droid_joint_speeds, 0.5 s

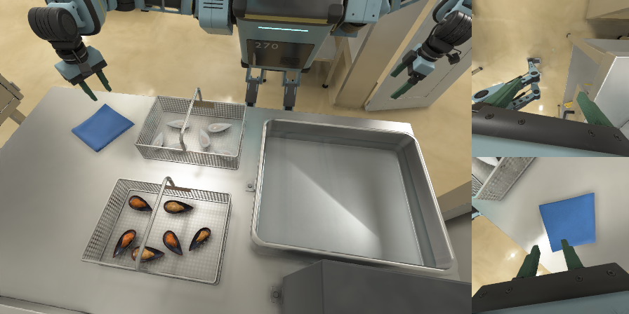R joints -19 114 58 75 103 -99 -56, 508 -548 1016, 0 0 -100, 88 -48 0, 43. L joints 76 121 -43 135 -58 77 -82, 265 419 955, -4 -21 -98, 98 -19 0, 110. Torso joints 351. Camera 987 -38 1514, -52 -9 -85, -15 99 -1

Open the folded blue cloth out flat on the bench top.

[-0.08, -0.04, -0.04, 0.08, -0.02, 0.13, 0.03, 0.61, 0.00, 0.00, 0.00, 0.00, 0.00, 0.00, 0.00, 0.00, 0.000]
